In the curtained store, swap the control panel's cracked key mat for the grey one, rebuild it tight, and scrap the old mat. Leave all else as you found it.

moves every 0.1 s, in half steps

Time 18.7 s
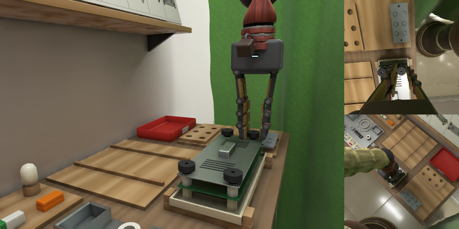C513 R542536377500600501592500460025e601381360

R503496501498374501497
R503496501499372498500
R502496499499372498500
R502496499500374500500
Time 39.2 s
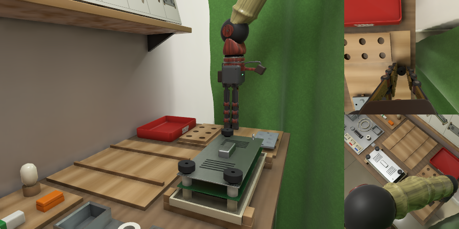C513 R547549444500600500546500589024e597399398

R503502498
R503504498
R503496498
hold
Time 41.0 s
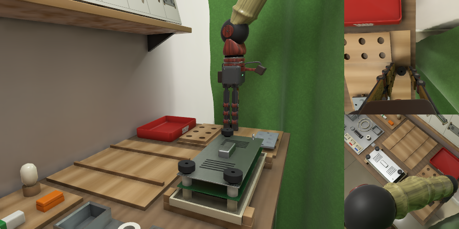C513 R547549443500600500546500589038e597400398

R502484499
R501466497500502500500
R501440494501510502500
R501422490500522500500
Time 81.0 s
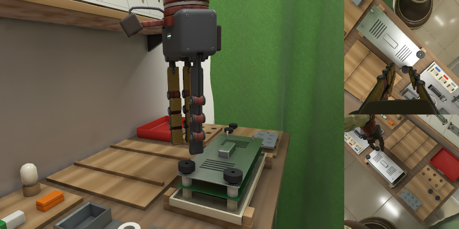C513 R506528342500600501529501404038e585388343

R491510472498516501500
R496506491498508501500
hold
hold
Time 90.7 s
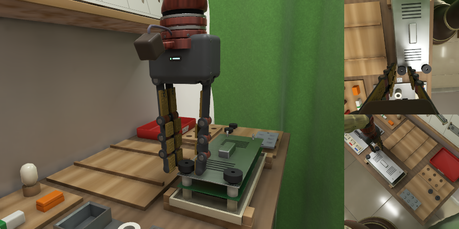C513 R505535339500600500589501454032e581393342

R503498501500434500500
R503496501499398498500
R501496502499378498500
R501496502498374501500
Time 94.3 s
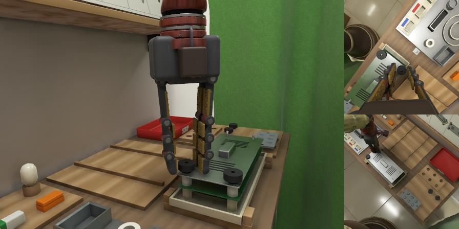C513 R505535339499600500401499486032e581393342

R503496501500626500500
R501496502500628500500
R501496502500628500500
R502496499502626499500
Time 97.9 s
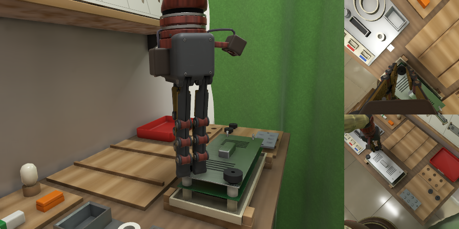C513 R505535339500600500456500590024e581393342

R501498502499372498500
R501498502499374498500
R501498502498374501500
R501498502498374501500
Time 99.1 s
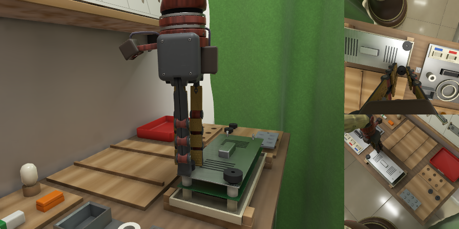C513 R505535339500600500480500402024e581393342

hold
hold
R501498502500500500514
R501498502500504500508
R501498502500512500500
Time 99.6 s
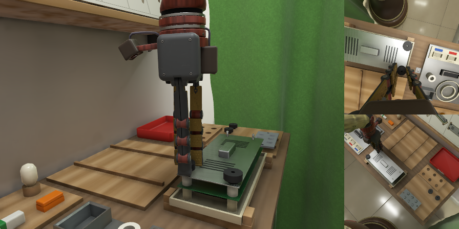C513 R505535339500600500478500402024e581393342

R501498502501528502500
R501498502501566502500
R503496501501604502500
R503496501500624500500
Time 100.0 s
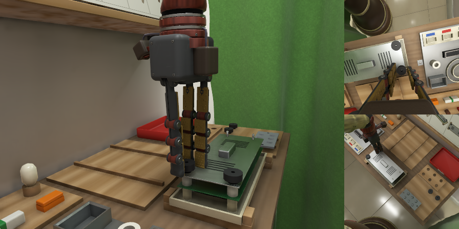C513 R505535339500600500431500427033e581393342

R503496501500626500500
R503496501500626500500
R502496499502626499500
R502496499502626499500
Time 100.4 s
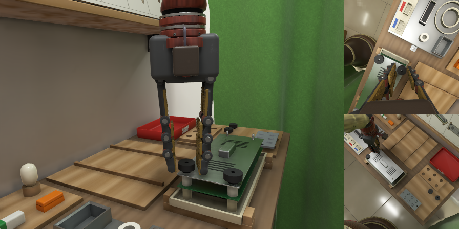C513 R505535339500600500400500508033e581393342

R500496500503626501500
R501496502501628502500
R503496501501628502500
R503496501500626500500
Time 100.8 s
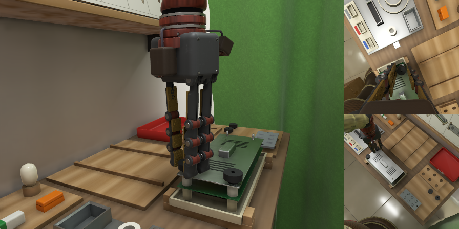C513 R505535339500600500445500583033e581393342

R503496501500626500500
R501498502500626500500
R503498501500626500500
R503496501500626500500
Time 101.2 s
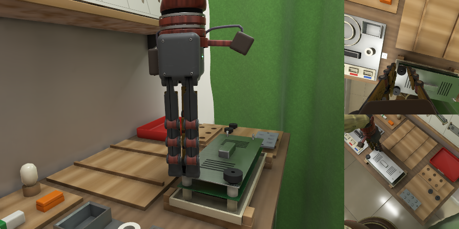C513 R505535339500600500530500595033e581393342

R503496501502628499500
R501496502502628499500
R500498500501626502500
R503496501501626502500
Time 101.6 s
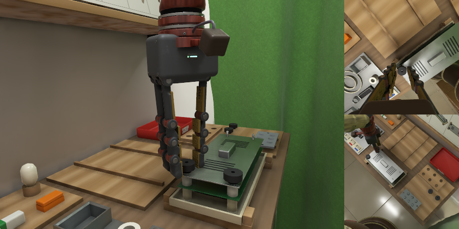C513 R505535339500600500593500536033e581393342

R504496500501626502500
R503496501500626500500
R503498501500626500500
R501498502500626500500
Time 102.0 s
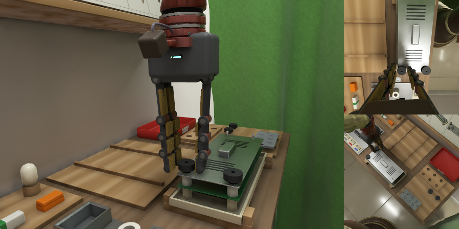C513 R505535339500600500586500449033e581393342

R500496500503618501500
R502496499501578502500
R502496499500532500500
hold
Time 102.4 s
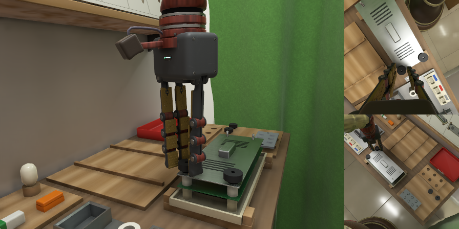C513 R505535339500600500554500416033e581393342

hold
R503498501500498500489
R503498501500496500500
R503496501500486500500
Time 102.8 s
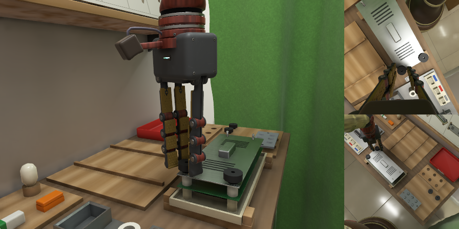C513 R505535339500600500556500417032e581393342

R503496501500470500500
R503496501498434501500
R501498502498398501500
R501498502500378500500
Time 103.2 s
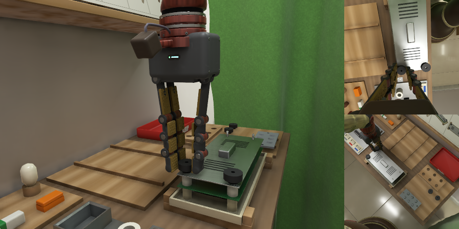C513 R505535339500600500591500458024e581393342

R501498502500374500500
R501498502500374500500
R501498502497374499500
R499498503497372499500
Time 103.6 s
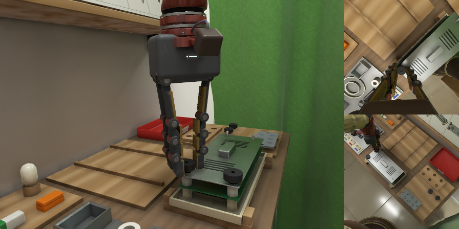C513 R505535339500600500590500544024e581393342

R499498503500372500500
R501498502500372500500
R500498500498374501500
R500498500498374501500
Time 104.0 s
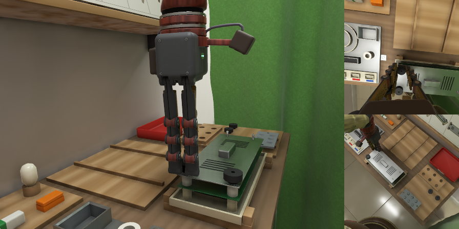C513 R505535339500600500521500598024e581393342

R500498500498374501500
R500498500500374500500
R500498500500374500500
R500498500500372500500
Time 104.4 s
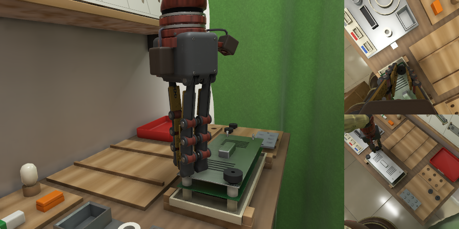C513 R505535340500600500437500578024e581393342

R500498500498372501500
R502498499497372499500
R502498499499374498500
R502498499500374500500
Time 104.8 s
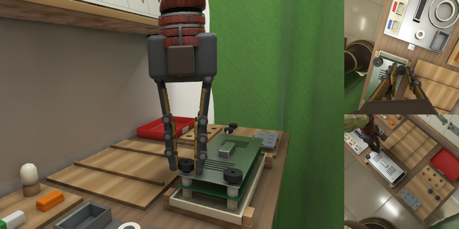C513 R505535339500600500400500499024e581393342

R503498501498374501500
R503498501498374501500
R503498501500372500500
R503498501500372500500
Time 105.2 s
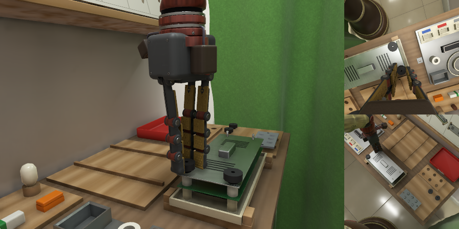C513 R505535339500600500430500428024e581393342

R503498501498382501500
R503498501498424501500
R503498501500468500500
hold
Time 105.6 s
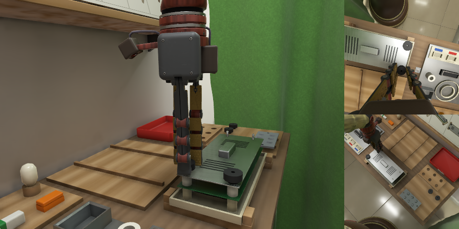C513 R505535339500600500480500402024e581393342

hold
R503498501500502500514
R503498501500504500508
R503498501500514500500
R503498501500530500500
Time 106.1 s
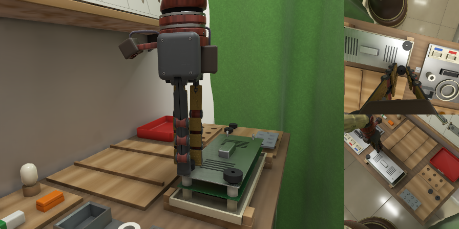C513 R505535339500600500476500403025e581393342

R503498501500566500500
R501496502500602500500
R501496502500622500500
R501496502502626499500
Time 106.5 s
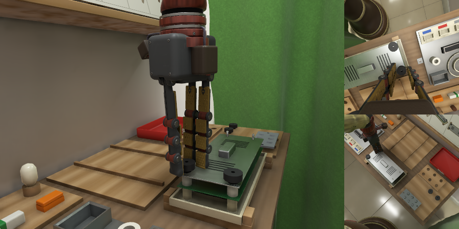C513 R505535339500600500424500435033e581393342

R501496502503626501500
R500496500503626501500
R502496499501626502500
R503496501500628500500
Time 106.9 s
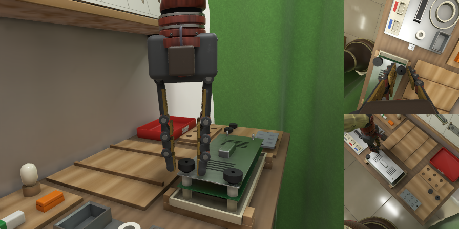C513 R505535339500600500402500519033e581393342

R503496501500628500500
R501496502500626500500
R503496501501626502500
R503496501501626502500
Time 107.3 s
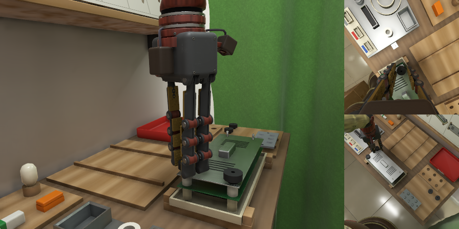C513 R505535339500600500454500589033e581393342

R503498501500626500500
R503498501500626500500
R501498502500628500500
R502496499500628500500
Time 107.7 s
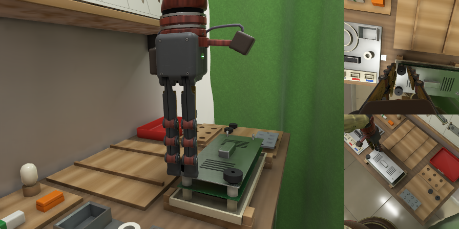C513 R505535339500600500541500591033e581393342

R503496501500626500500
R503496501502626499500
R501496502502626499500
R500496500501626502500
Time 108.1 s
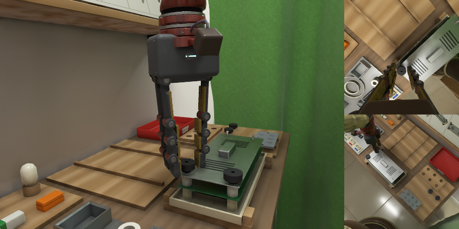C513 R505535339500600500597500525033e581393342

R503498501501626502500
R504498500500626500500
R503496501500626500500
R501496502501618502500
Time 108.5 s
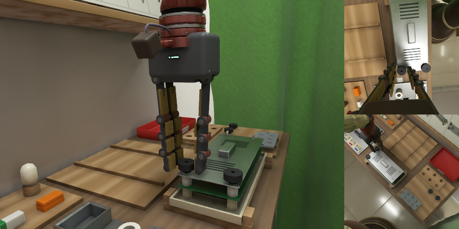C513 R505535339500600500580500440033e581393342

R501496502501578502500
R502498499500532500500
R502496499
hold
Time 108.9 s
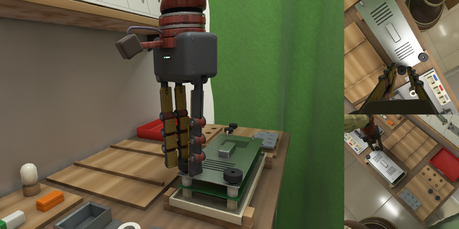C513 R505535339500600500555500416033e581393342

R503496501500498500489
hold
R503498501500496500500
R501498502500488500500
R501496502500472500500
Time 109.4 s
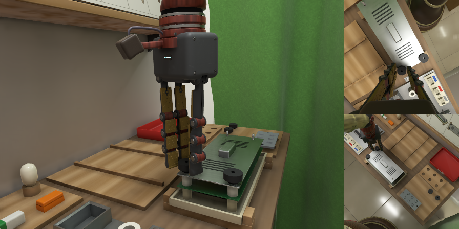C513 R505535339500600500558500418029e581393342

R503496501500434500500
R501496502498396501500
R501496502498378501500
R501496502498374501500
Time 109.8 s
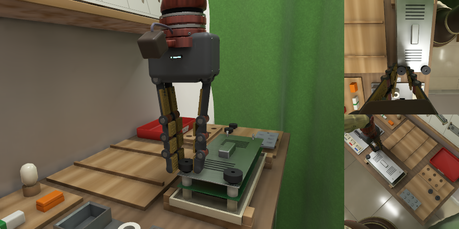C513 R505535339500600500595500468025e581393342

R501496502500374500500
R501496502500372500500
R501496502498372501500
R501496502498374501500
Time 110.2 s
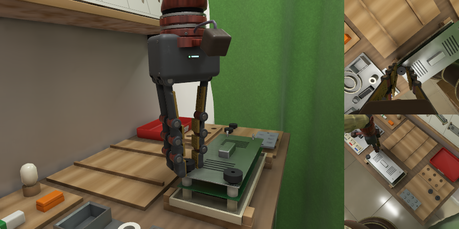C513 R505535339500600500584500555024e581393342

R500496500500374500500
R500496500500374500500
R500496500499372498500
R500496500499374498500
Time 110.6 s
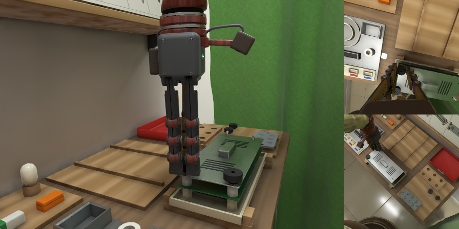C513 R505535339500600500510500600024e581393342

R501496502498374501500
R503496501498374501500
R503496501498372501500
R503496501499372498500
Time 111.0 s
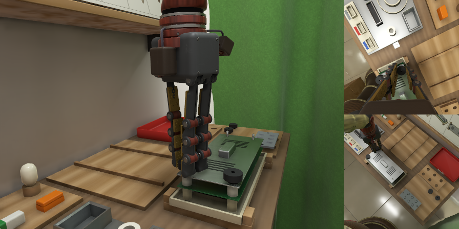C513 R505535339500600500428500570024e581393342

R503496501499374498500
R503496501500374500500
R503496501500374500500
R503496501500372500500
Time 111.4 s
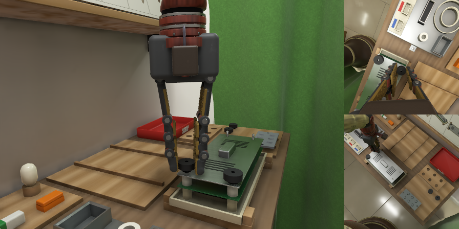C513 R505535339500600500401500488024e581393342

R503496501499372498500
R503496501497374499500
R501498502498374501500
R501496502498382501500
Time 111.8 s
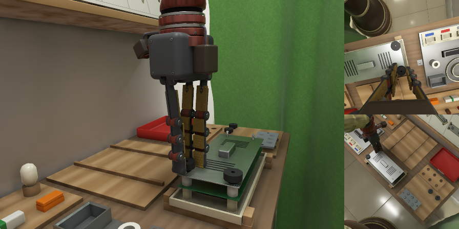C513 R505535339500600500439500421024e581393342

R503494501500422500500
R501490502
hold
hold
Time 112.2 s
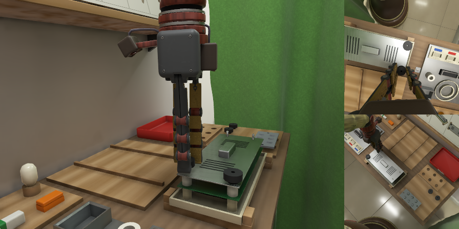C513 R505534339500600500480500402024e582393342

hold
R504482502500516500500
R505468508500536500500
R513460532501566502500
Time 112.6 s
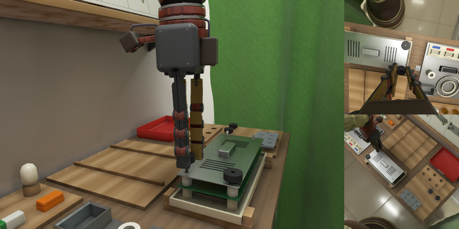C513 R505531340500600500469500405024e583391342

R524464559501590502500
R533476584500606500500
R537486598500610500500
R539496604502612499500
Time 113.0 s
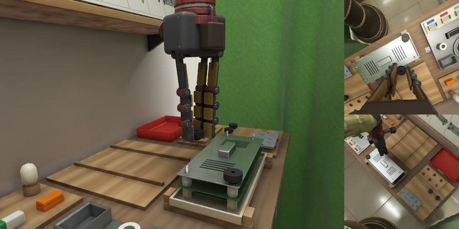C513 R511526355499600500415499448024e589386349

R540498603502612499500
R540498603502614499500
R540496603502614499500
R540496603502614499500
